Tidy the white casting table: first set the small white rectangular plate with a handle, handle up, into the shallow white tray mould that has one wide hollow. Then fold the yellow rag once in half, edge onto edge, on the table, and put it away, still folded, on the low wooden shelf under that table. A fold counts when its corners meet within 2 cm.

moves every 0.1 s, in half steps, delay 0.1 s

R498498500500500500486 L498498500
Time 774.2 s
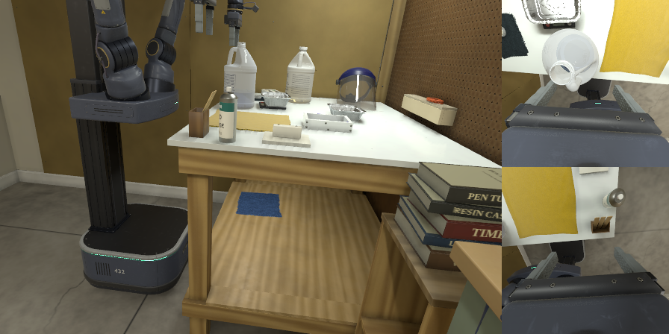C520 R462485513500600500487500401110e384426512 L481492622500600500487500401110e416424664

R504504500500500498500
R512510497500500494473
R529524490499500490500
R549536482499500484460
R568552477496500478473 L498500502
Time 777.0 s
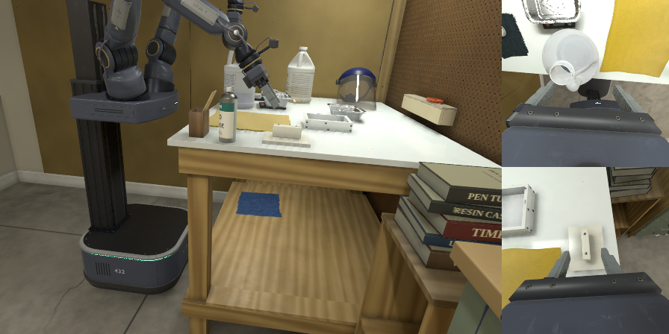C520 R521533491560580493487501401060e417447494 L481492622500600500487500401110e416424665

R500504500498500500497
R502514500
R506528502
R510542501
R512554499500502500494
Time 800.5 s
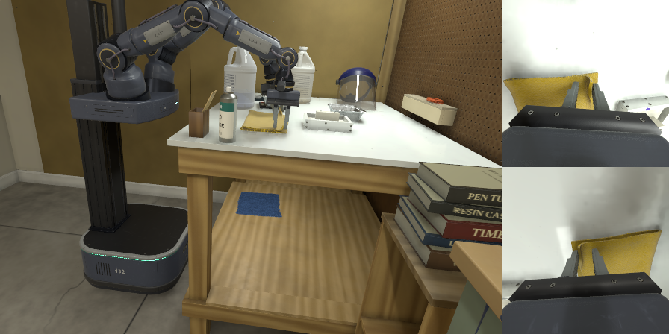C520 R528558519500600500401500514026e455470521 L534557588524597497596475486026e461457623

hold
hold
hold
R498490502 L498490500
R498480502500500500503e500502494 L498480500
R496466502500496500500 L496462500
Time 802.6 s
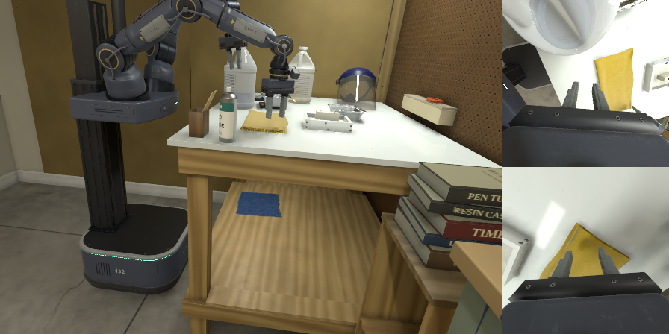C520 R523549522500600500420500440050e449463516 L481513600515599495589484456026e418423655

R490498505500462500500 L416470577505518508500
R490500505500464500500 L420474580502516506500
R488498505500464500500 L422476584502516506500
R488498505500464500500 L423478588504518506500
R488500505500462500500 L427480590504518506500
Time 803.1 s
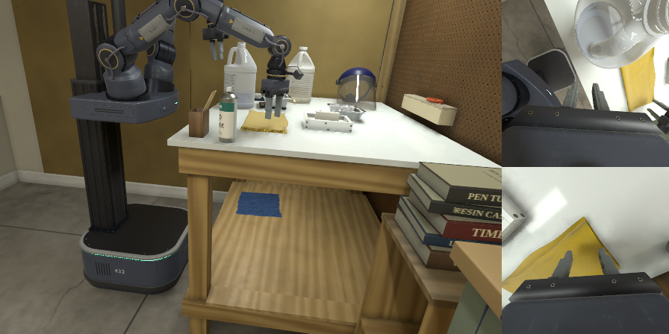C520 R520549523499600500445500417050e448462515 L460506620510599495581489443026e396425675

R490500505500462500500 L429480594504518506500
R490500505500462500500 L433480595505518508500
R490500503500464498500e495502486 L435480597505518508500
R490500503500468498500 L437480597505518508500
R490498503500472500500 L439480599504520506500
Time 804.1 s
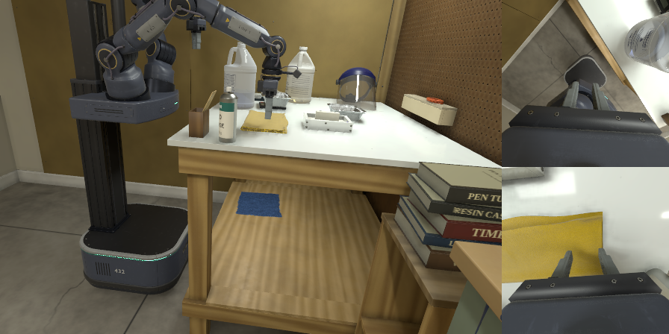C520 R517550525500600500488500401050e446462511 L433497664500600499561499421026e360445695

hold
L498498500502500500500
hold
hold
hold
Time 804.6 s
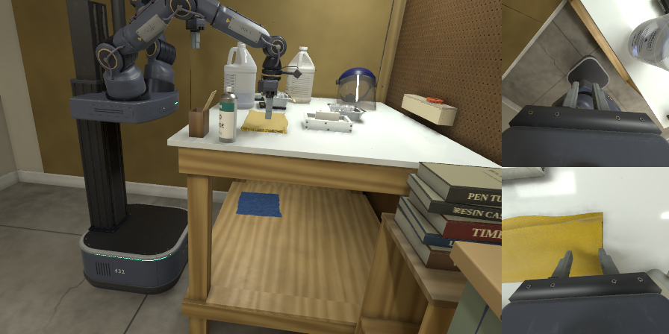C520 R518550525500600500488500401050e446462511 L432497665500600500561500420026e360445695

hold
R498498498 L498498498
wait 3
R498502500
R498508500
R496516500
R498520500
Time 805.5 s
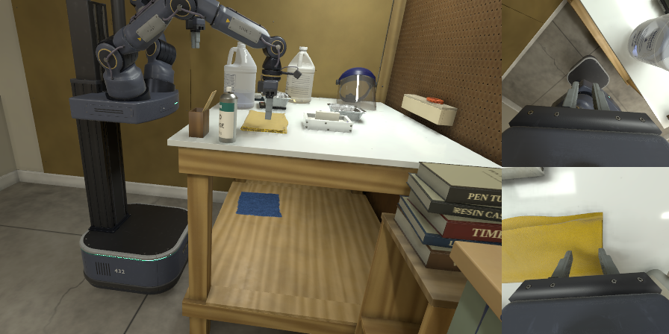C520 R517551525500600500488500401050e447462511 L432497665500600500561500420026e360445695

R498526500
R500530502
R498528502
R498522502
R498516500
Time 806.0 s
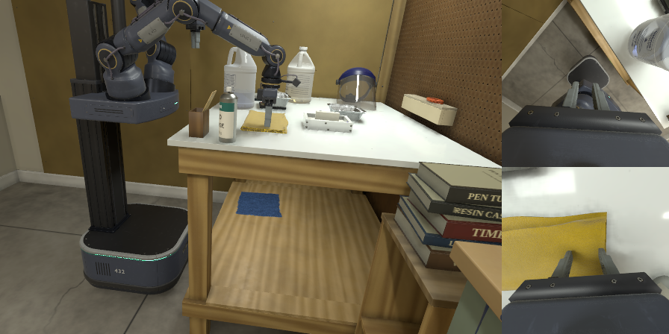C520 R518558525500600500488500401050e448465511 L432497665500600500561500420026e360445695

R498510500
R498506500
hold
hold
R498504500502500500490
R498504500502500500490
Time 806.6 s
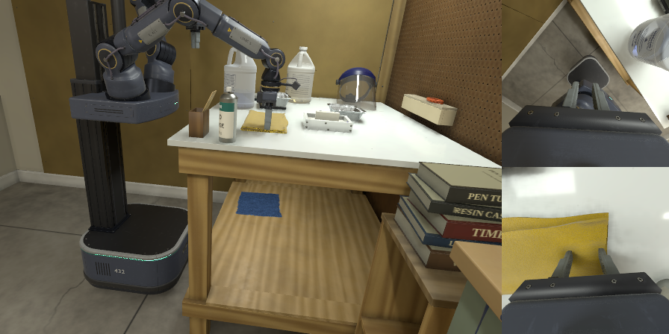C520 R518559525500600500488500401050e449466511 L432497665500600500561500420026e360445695

R498504500500500500490
hold
R498504500500500500490
R496504500500500500490
R496504500500500500490
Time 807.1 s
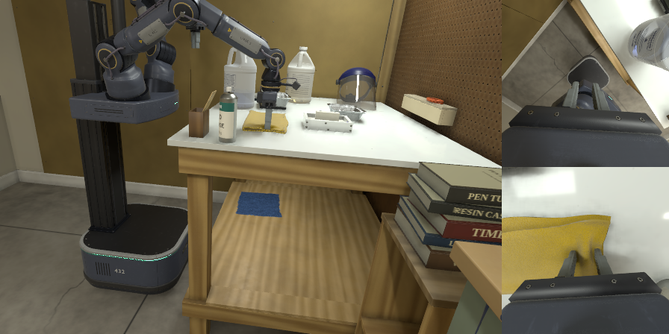C520 R518559525500600500488500401030e449466511 L432497665500600500561500420026e360445695

R496504500500500500490
R498504500502500500490
R498504498502500500490
R498504498500500500492
R498504500500500500493
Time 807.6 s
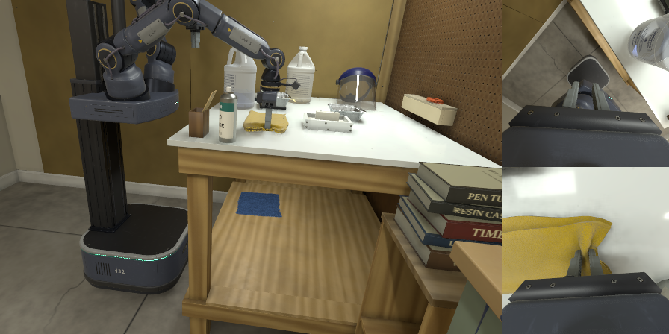C520 R518559525500600500488500401013e449466511 L432497665500600500561500420026e360445695

R496504500500500500494
R496504500500500500494
R496504498500500500494
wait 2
R498498502
R498492506498500502500
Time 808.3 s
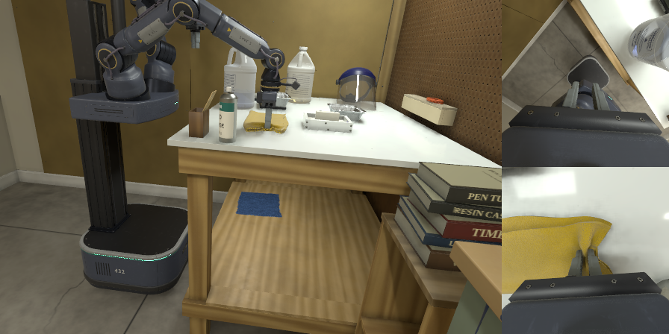C520 R518559525500600500488500401010e449466511 L432497665500600500561500420026e360445695

R499478512496498500500
R499464518
R500450524496498498500
R500442526494498500500
R500432530492498501500
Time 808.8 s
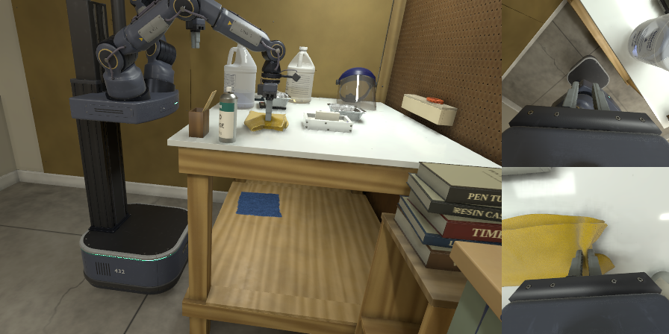C520 R518550530500600496490496401010e448461516 L432496665500600500561500420026e360445695

R500426532492496499500
R497420534492496497500e486466523
R491416533490494497500e482464521
R478416532490492499500
R468414533490490499500
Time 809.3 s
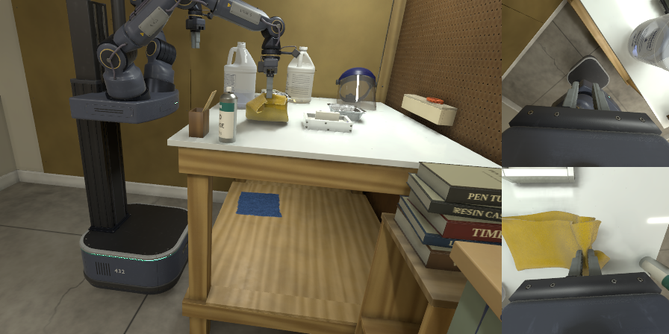C520 R517530539502599488494488401010e443451522 L432496665500600500561500420026e360445695

R458420529492490499500
R452422528492488497500
R444428524492488497500
R438430525492486499500
R434432525494486498500
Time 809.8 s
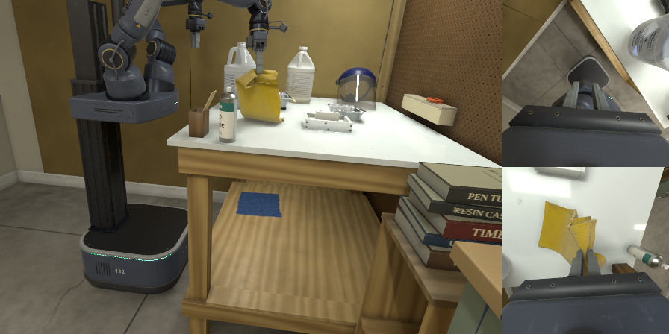C520 R504511546507598481504481402008e431439524 L432497665500600500561500420026e360445695

R432436523494486498500
R435444521494488498500
R445452516494490498500
R461464513496492498500
R475476508
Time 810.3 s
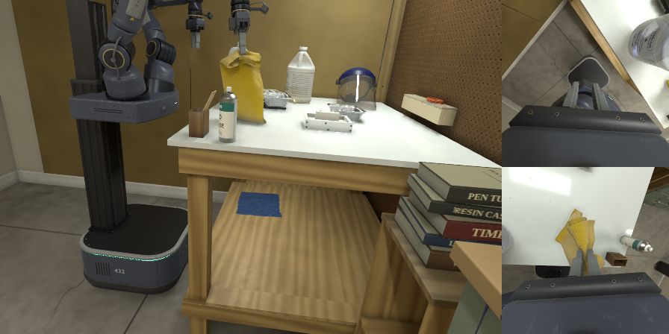C520 R490498551511597477513476404008e418431524 L432497665500600500561500420026e360445695

R486488503498498500500
hold
hold
hold
hold
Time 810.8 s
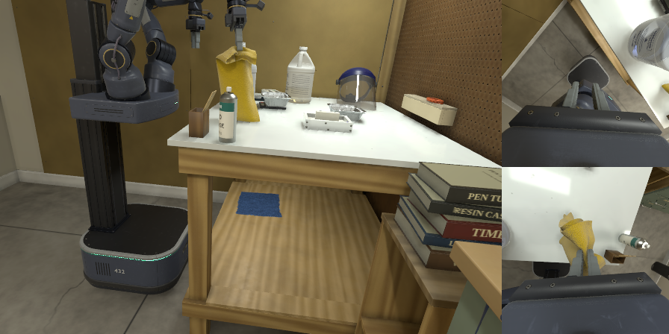C520 R489496552511597476514475404008e417430524 L432497665500600500561500420026e360445695

hold
hold
hold
hold
hold
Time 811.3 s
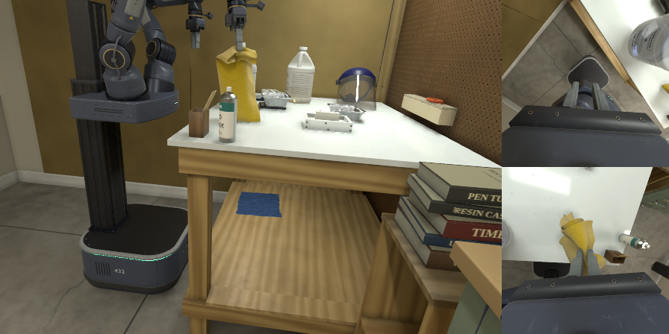C520 R489496552511597476514475404008e417430524 L432497665500600500561500420026e360445695

R496498500500498500500
R491496509500494500500
R482494521502488500500
R471492534502482500500e479488510
R461490543502474502500e467482517
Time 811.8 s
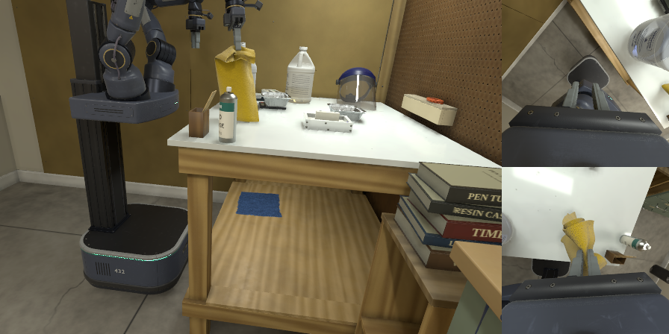C520 R486496556512597478522476405008e414429525 L432497665500600500561500420026e360445695

R450490550502468502500e459478517
R440490555504464502500e451478516
R432490555504462504500e447480514
R424492556504458504500e443482510
R420496552504456504500e442484506
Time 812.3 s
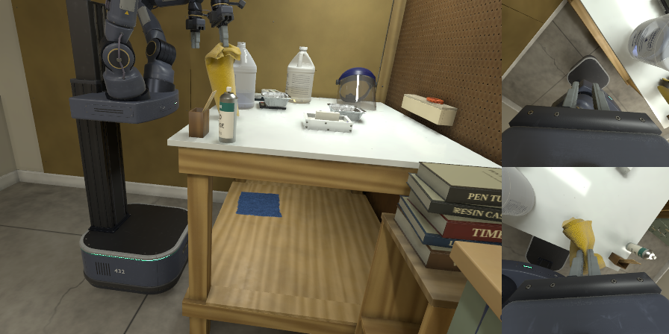C520 R471493570516598485551479417008e402424529 L432497665500600500561500420026e360445695

R416500549504456504500e440486501
R413502543504456506500e442490497
R411504537504456506500e445494490
R412508531502456506500e451498484
R416512525502460506500e456500481
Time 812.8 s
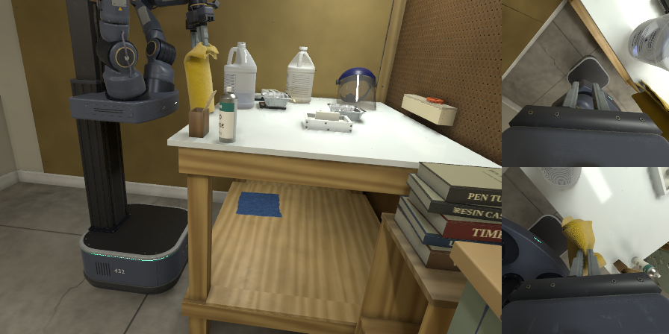C520 R449495581517598495579483442008e388421528 L432497665500600500561500420026e360445695

R421514520502462506500e462502481
R427514516502464506500e468504478
R435514511500466504500e476506480
R444514506500470504500e483506481
R450514506500474504500e487504483
